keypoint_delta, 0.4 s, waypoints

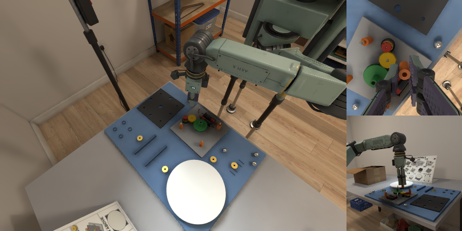R 55 531 398, -1 100 -1, 23 1 97, 14. Base. Camera 666, -4 85 52, 100 4 0

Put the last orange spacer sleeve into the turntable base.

R534518507504501508502501498
